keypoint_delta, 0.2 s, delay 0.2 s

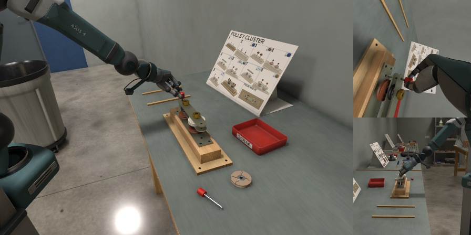R -11 365 783, 69 70 -16, 26 -3 97, 4, tips 15 33 124, 16 59 125, 7 45 63. Base. Camera 505, -3 51 86, 100 7 0

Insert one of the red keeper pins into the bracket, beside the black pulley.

R501507500499501504497501496t505519494i503481493m500499500 B500500500
